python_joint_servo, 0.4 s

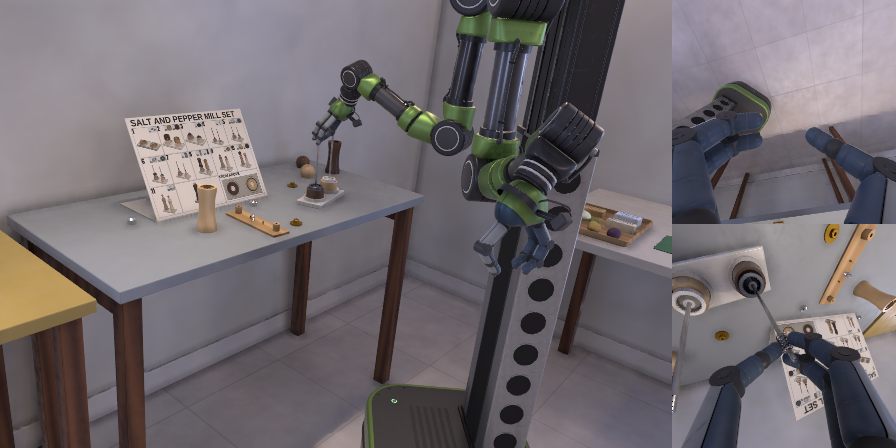R joints 28 -5 123 -19 -93 -87, 463 -410 215, 55 11 -83, 35 87 35, 1, tips 0 -10 146, 12 12 147, -12 5 145. L joints 94 -7 131 36 -101 130, 120 552 233, 0 0 -100, 87 50 0, 42, tips 0 30 129, 12 -29 131, -12 -29 131. Torso joints 732. Base. Camera 418 1408 605, -2 -94 -35, -100 -1 9
right.servo_j([0.496, -0.092, 2.153, -0.327, -1.630, -1.520])
right.gripper.move(0.001)
right.move_thumb(0.000, -0.010, 0.146)
right.move_index(0.012, 0.012, 0.147)
right.move_middle(-0.012, 0.005, 0.145)
left.servo_j([1.647, -0.121, 2.281, 0.634, -1.771, 2.272])
left.gripper.move(0.042)
left.move_thumb(0.000, 0.030, 0.129)
left.move_index(0.012, -0.029, 0.131)
left.move_middle(-0.012, -0.029, 0.131)
torso.move(0.732)
base.move(0.000, 0.000, 0.000)

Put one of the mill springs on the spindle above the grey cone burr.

right.servo_j([0.498, -0.153, 1.963, -0.337, -1.388, -1.440])
right.gripper.move(0.000)
right.move_thumb(0.000, -0.005, 0.143)
right.move_index(0.012, 0.004, 0.144)
left.move_middle(-0.012, -0.028, 0.131)
